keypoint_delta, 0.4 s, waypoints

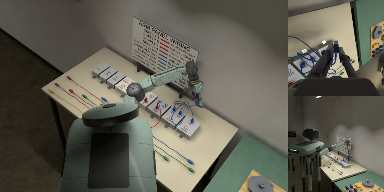R 426 1393 1210, 32 89 -32, 45 -44 -78, 15. Base. Camera 1586, 4 74 67, 100 -6 0

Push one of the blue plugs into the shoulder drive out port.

R444486517505490477507502516 B500500500
